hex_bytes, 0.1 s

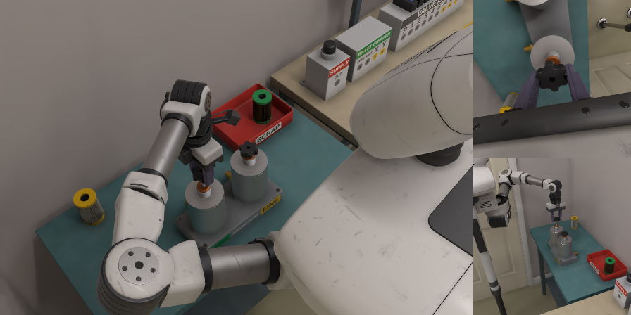R -112 858 652, 0 100 0, 65 0 -76, 40. Base. Camera 1091, -3 78 63, 100 4 0

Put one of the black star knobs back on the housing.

8047FD821800800800B97800800800
